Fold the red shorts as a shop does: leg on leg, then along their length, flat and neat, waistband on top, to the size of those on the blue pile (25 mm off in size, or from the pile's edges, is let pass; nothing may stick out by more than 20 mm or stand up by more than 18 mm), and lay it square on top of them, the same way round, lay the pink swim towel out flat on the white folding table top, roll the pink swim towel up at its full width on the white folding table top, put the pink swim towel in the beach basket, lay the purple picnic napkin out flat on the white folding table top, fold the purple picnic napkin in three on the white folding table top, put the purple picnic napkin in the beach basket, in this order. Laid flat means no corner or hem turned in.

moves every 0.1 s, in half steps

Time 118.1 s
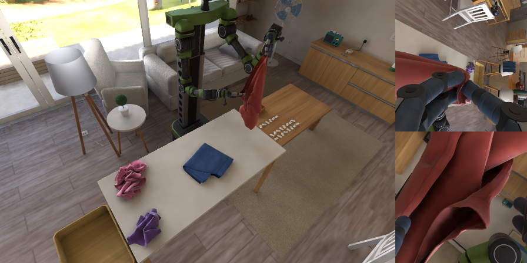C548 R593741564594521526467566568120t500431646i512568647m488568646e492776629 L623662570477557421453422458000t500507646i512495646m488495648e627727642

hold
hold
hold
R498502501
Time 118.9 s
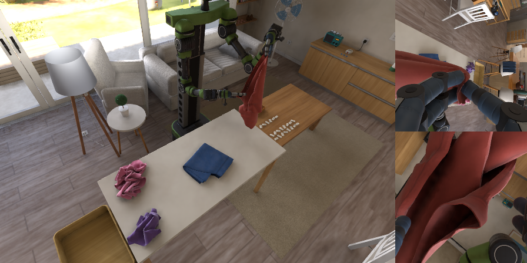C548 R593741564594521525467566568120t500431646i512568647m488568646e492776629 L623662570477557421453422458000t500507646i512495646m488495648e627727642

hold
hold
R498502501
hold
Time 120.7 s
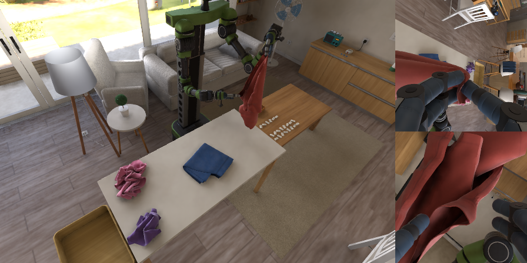C548 R586744563594521525467566568070t500455646i512543647m488542647e489777632 L623662570477557421453422458000t500507646i512495646m488495648e627727642

Rt500511500i500488500m500488500
Rt500512500i500488500m500488500
Rt500505500i500498500m500499500
Rt500510498i500493499m500493499
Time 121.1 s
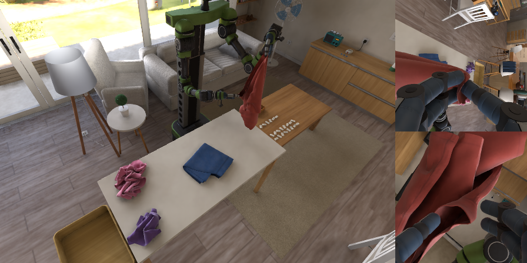C548 R586744563594521525467566568045t500468646i512530647m488530647e489777632 L623662570477557421453422458000t500507646i512495646m488495648e627727642

Rt500504500i500496500m500497500
Rt500509498i500493499m500493499
Rt500520494i500484496m500484496
Rt500506499i500496499m500496499
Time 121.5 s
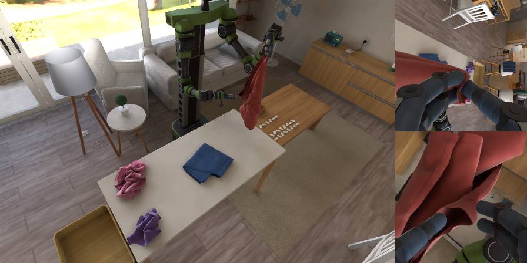C548 R586744563594521525467566568028t500478644i512523646m488523646e489777632 L623662570477557421453422458000t500507646i512495646m488495648e627727642

Rt500495502i500503501m500503501
hold
R500502503
R508502507
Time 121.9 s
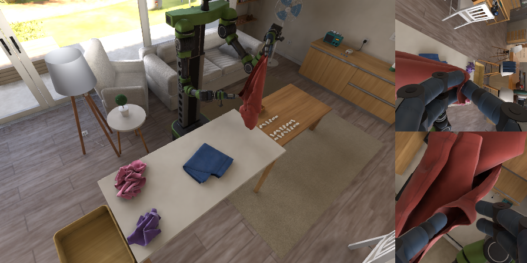C548 R586744563594521525467566568033t500475645i512525646m488525646e489777632 L623662570477557421453422458000t500507646i512495646m488495648e627727642

R516504510
R521506511
R521506511
R515506509
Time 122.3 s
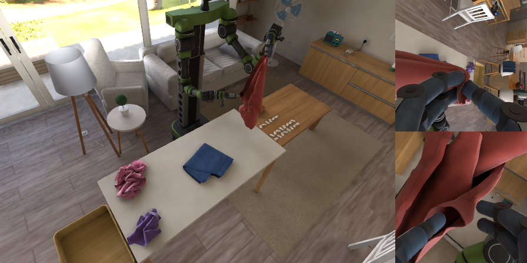C548 R589744565594521525467566568036t500473646i512526647m488526646e490777632 L623662570477557421453422458000t500507646i512495646m488495648e627727642

hold
R501502504
hold
hold
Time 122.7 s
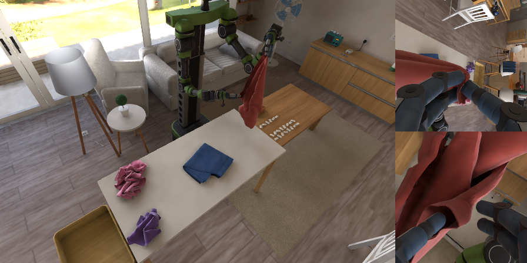C548 R590744565594521525467566568036t500473646i512526647m488526646e490777632 L623662570477557421453422458000t500507646i512495646m488495648e627727642

hold
hold
hold
R507502502t500506500i500495500m500495500
R512502503
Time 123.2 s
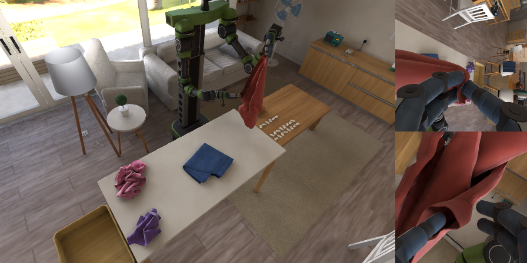C548 R590744565594521525467566568034t500474646i512525647m488525646e490777632 L623662570477557421453422458000t500507646i512495646m488495648e627727642

Ri500495500
Rt500506500i500495500m500495500
Rt500506500i500495500m500495500
Rt500506500i500495500
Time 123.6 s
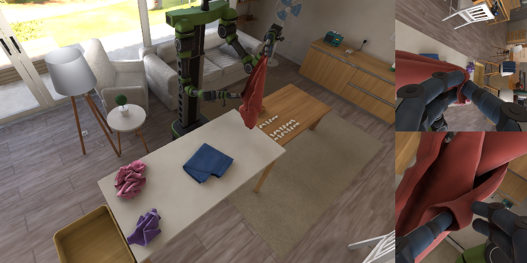C548 R592744565594521525467566568020t500482646i512519647m488519646e490777632 L623662570477557421453422458000t500507646i512495646m488495648e627727642

Rt500506500i500495500m500495500
Rt500506500i500495500m500495500
Rt500506500i500495500m500495500
Rt500506500i500495500m500495500
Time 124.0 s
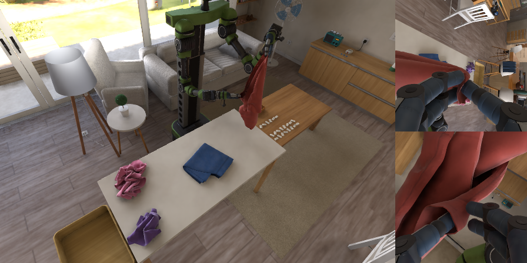C548 R592744565594521525467566568008t500489646i512513647m488514647e490777632 L623662570477557421453422458000t500507646i512495646m488495648e627727642

Rt500506500i500495500m500495500
Rt500506500i500495500m500495500
Rt500506500i500495500m500495500
Rt500505500i500495500m500495500
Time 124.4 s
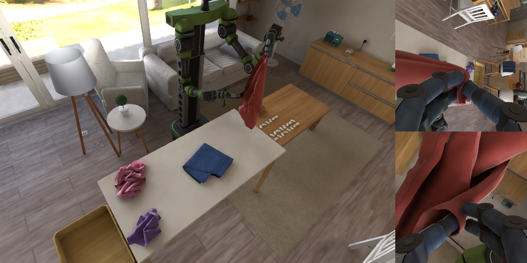C548 R592744565594521525467566568000t500495646i512509647m488509647e490777632 L623662570477557421453422458000t500507646i512495646m488495648e627727642

Ri500494500m500494500
Rt500503499i500493499m500493499
Ri500492499m500492499
Rt500510495i500492496m500492496
Rt500523487i500483491m500483491
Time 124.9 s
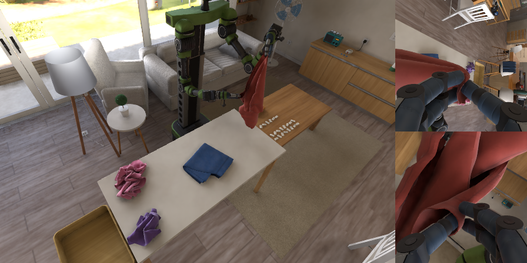C548 R592744565594521525467566568000t500494648i512506649m488507648e490777632 L623662570477557421453422458000t500507646i512495646m488495648e627727642

R498500501t500533478i500475485m500475485
R495492497491500502500t500535475i500472483m500472483 L503504508
R487482490478500505500i500473484 L507512512502498499500
R482474484468500508500 L511518517
R479472483463498509500 L513520520503498498500
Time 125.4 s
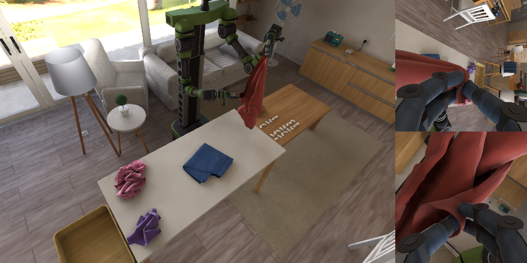C548 R590742564594525523466571562000t500497646i512504647m488506647e491776630 L624663571478557421453423457000t500507646i512495646m488495648e627728643

R478470482462498507500 L513518520
R478468482462498507500 L513518523504498499500
R478468482462498507500 L512520521
R477468480461500508500 L515520522504498499500
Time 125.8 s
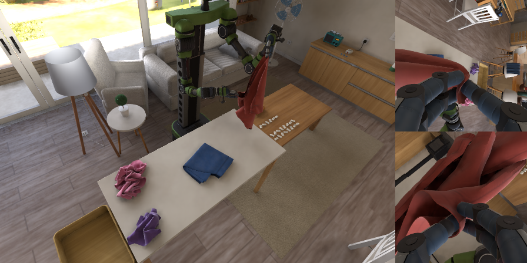C548 R587737560593533518462581546000t500497646i512504647m488506647e493776626 L626666574479559422453424455000t500507646i512495646m488495648e628730646

R477468480462500510500 L513522520
R478468479462500510500 L513520520503498500500
R480468481462498510500 L513520520503498500500
R480468481462498507500 L515520522503498500500
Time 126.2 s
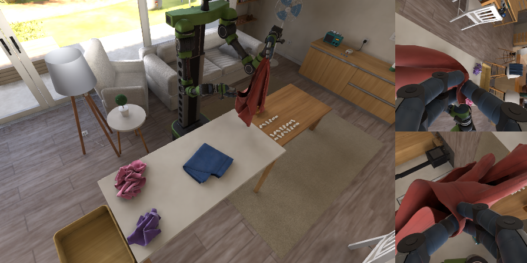C548 R584732557591541510458586528000t500497646i512503646m488506647e495775620 L629670577480560423453425454000t500507646i512495646m488495648e629732648

R478468482462498507500 L515522522504498499500
R477468480462498507500m500473484 L516522520
R478468482461498508500 L515522519503498498500
R478470482461500508500 L515520519
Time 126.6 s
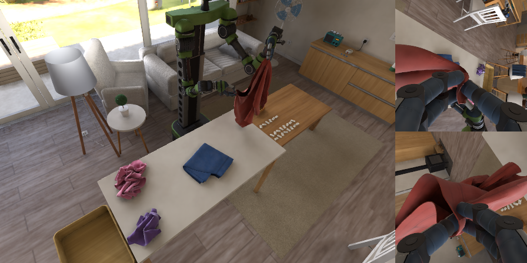C548 R581728554589546503454588511000t500497646i512503646m488506647e497774615 L631673579481562424453426452000t500507646i512495646m488495648e630734651

R480470481461500508500 L513520520503498498500
R480468481462500510500 L513520520503498500500
R482464481466498512500t500532477 L510522520504498499500
R484458482470498516500 L508526519504498499500
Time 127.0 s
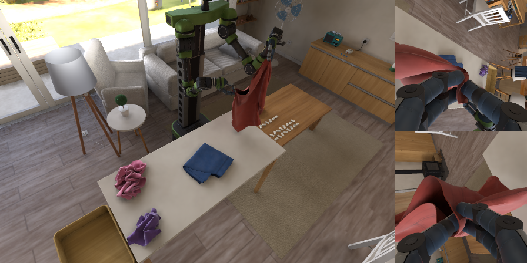C548 R577722549586550492449585490000t500497646i512503646m488506647e498772609 L634677582482563425453427450000t500507646i512495646m488495648e630736654

R486454483472496519500 L505528519504498499500
R489450483473496521500 L504530518504498499500
R489450483473496521500 L504530518504498499500
R489450483473498521500 L504530518504498499500
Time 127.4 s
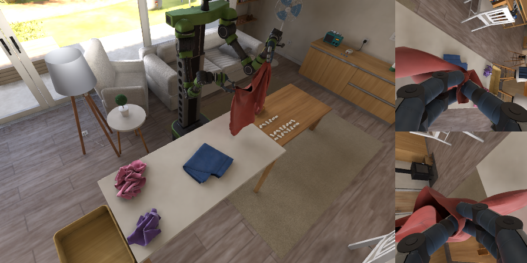C548 R576715546580558485440577476000t500497646i512503646m488506647e502767598 L635681585484565426453429447000t500507646i512495646m488495648e630739656

R489450486473498521500 L502530519504498499500
R489450486475498523500 L502530519504498499500
R489450486475496523500 L502530519
R489450486475496523500 L504532518504498499500
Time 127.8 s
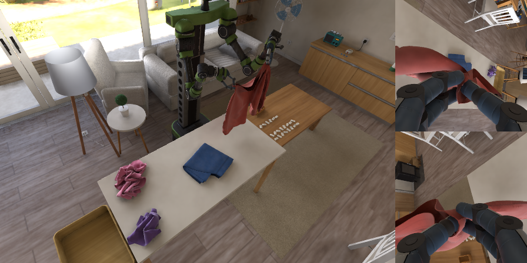C548 R574707543573564477432565465000t500497646i512503646m488506647e507760587 L636686587485567428454430445000t500507646i512495646m488495648e629742658

R489450486475496523500 L504532518504498499500
R490450485473498521500 L504532518504498499500
R490450485473498521500 L502532519504498499500
R489452486473498521500 L501532517
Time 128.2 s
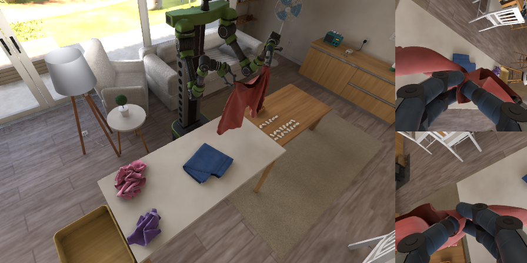C548 R572699540565569469426550456000t500497645i512503646m488506647e511751577 L637691590486569429454432443000t500507646i512495646m488495648e627746661

R491462489480498516500 L501522514
L500514510
L499506506502500499500
L498502504
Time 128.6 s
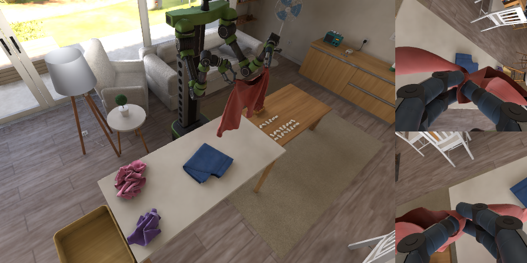C548 R571694538561571463423541451000t500497645i512503646m488506647e514746572 L637694591486570430454433442000t500507646i512495646m488495648e626748663

hold
hold
R498500504
hold
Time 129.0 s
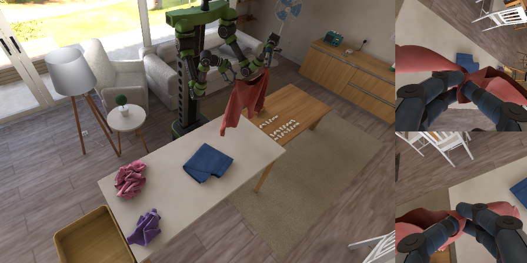C548 R571694538561571463423541451000t500497645i512503646m488506647e514746572 L637694591486570430454433442000t500507646i512495646m488495648e626747663

L501498504
R499500506
hold
R498500504 L498500504
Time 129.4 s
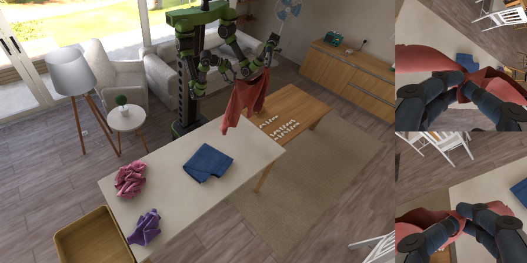C548 R571694538561571463423541451000t500497645i512503646m488506647e514746572 L637694592486570430454433442000t500507646i512495646m488495648e627747663

hold
hold
hold
hold
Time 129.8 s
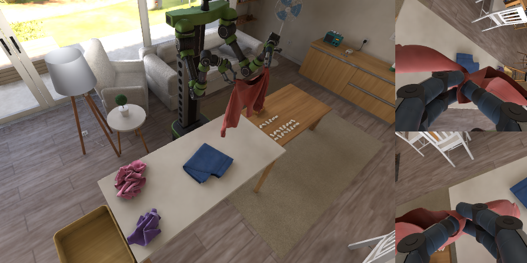C548 R571694538561571463423541451000t500497645i512503646m488506647e514746572 L637694592486570430454433442000t500507646i512495646m488495648e627747663

hold
hold
hold
hold
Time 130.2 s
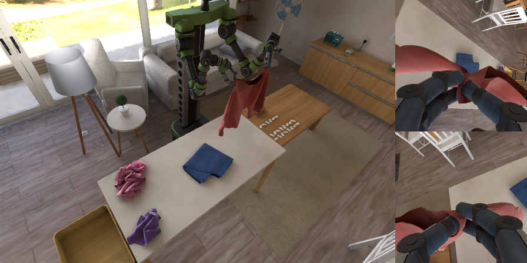C548 R571694538561571463423541451000t500497645i512503646m488506647e514746572 L637694592486570430454433442000t500507646i512495646m488495648e627747663

hold
hold
hold
hold
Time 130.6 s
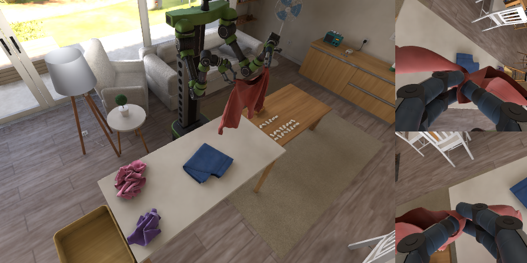C548 R571694538561571463423541451000t500497645i512503646m488506647e514746572 L637694592486570430454433442000t500507646i512495646m488495648e627747663

hold
hold
hold
hold
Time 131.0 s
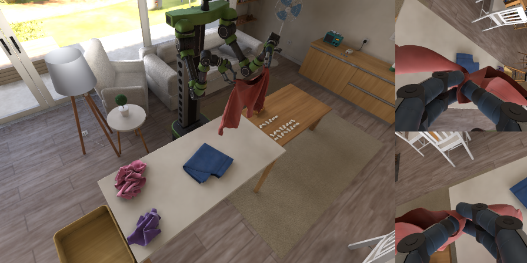C548 R571694538561571463423541451000t500497645i512503646m488506647e514746572 L637694592486570430454433442000t500507646i512495646m488495648e627747663

hold
hold
hold
hold
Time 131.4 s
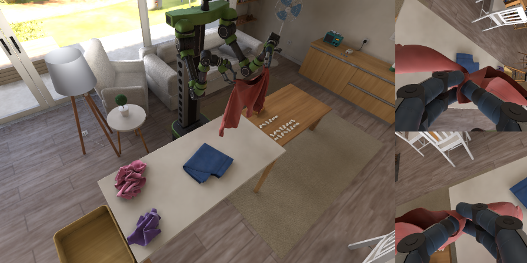C548 R571694538561571463423541451000t500497645i512503646m488506647e514746572 L637694592486570430454433442000t500507646i512495646m488495648e627747663

hold
hold
hold
hold
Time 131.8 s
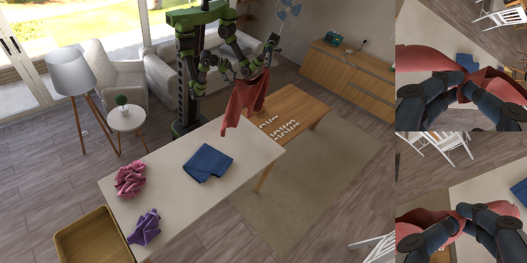C548 R571694538561571463423541451000t500497645i512503646m488506647e514746572 L637694592486570430454433442000t500507646i512495646m488495648e627747663

hold
hold
hold
hold
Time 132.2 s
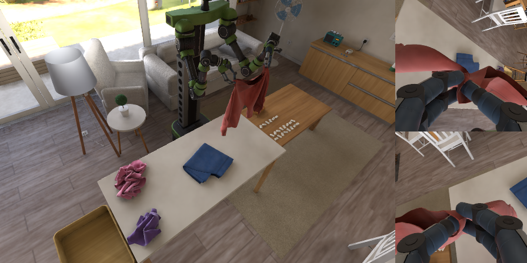C548 R571694538561571463423541451000t500497645i512503646m488506647e514746572 L637694592486570430454433442000t500507646i512495646m488495648e627747663

hold
hold
hold
hold
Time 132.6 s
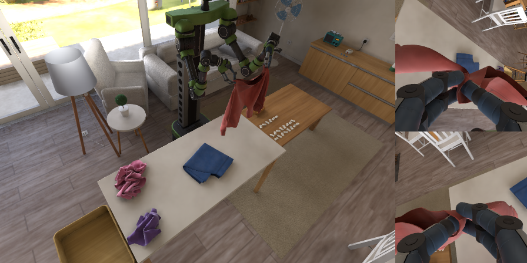C548 R571694538561571463423541451000t500497645i512503646m488506647e514746572 L637694592486570430454433442000t500507646i512495646m488495648e627747663

hold
hold
hold
hold
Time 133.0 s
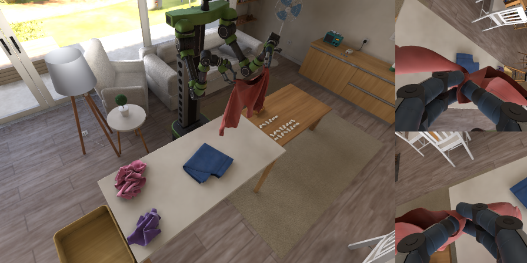C548 R571694538561571463423541451000t500497645i512503646m488506647e514746572 L637694592486570430454433442000t500507646i512495646m488495648e627747663

hold
hold
hold
hold
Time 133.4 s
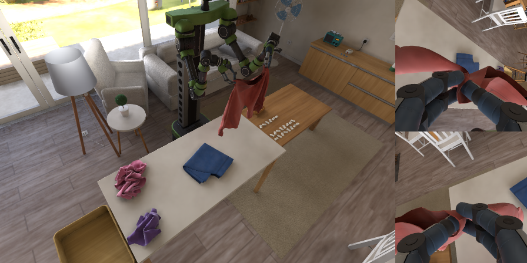C548 R571694538561571463423541451000t500497645i512503646m488506647e514746572 L637694592486570430454433442000t500507646i512495646m488495648e627747663

hold
hold
hold
hold
